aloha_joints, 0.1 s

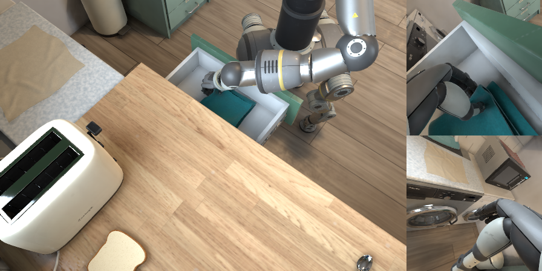R joints 108 23 -92 110 -119 87 -91, 550 23 1115, 1 0 -100, 100 0 1, 81, tips 13 -10 103, 18 89 104, 3 89 105, -11 90 102, -24 88 86. L joints -2 64 -16 99 85 -46 -42, 409 360 783, -12 0 -99, -70 71 9, 13, tips 13 -28 104, 18 -53 105, 4 -55 105, -10 -51 102, -23 -52 92. Torso joints 265. Camera 481 965 1696, -1 -43 -90, -99 9 -4
[-0.042, 1.120, -0.277, 1.731, 1.479, -0.805, -0.731, 0.17, 0.013, -0.028, 0.104, 0.018, -0.053, 0.105, 0.004, -0.055, 0.105, -0.010, -0.051, 0.102, -0.023, -0.052, 0.092, 1.877, 0.396, -1.601, 1.921, -2.070, 1.524, -1.596, 1.00, 0.013, -0.010, 0.103, 0.018, 0.089, 0.104, 0.003, 0.089, 0.105, -0.011, 0.090, 0.102, -0.024, 0.088, 0.086, 0.265]

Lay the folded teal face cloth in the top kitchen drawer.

[-0.048, 1.123, -0.274, 1.731, 1.485, -0.802, -0.736, 0.08, 0.013, -0.035, 0.102, 0.018, -0.050, 0.104, 0.004, -0.054, 0.104, -0.010, -0.050, 0.102, -0.023, -0.052, 0.092, 1.877, 0.395, -1.600, 1.921, -2.070, 1.524, -1.596, 1.00, 0.013, -0.010, 0.103, 0.018, 0.089, 0.104, 0.003, 0.089, 0.105, -0.011, 0.090, 0.102, -0.024, 0.088, 0.086, 0.265]
